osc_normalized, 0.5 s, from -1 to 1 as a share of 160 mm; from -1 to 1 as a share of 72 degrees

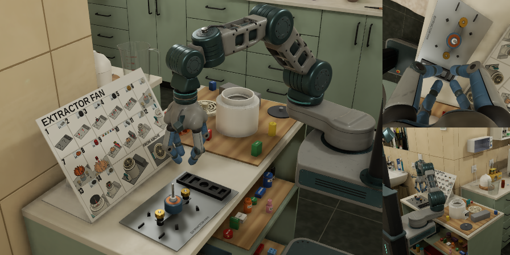R 388 390 145, 0 0 -100, 92 -40 0, 30, tips 0 -24 158, 25 0 157, 0 25 157, -25 0 157. Base. Camera -175 1287 797, 46 -75 -47, -86 -51 -1

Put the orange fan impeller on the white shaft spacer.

[0.062, -0.672, 0.023, -0.001, -0.005, 0.169, 0.62, 0.000, 0.000, 0.000, 0.000, 0.000, 0.000, 0.000, 0.000, 0.000, 0.000, 0.000, 0.000, 0.000, 0.000, 0.000]
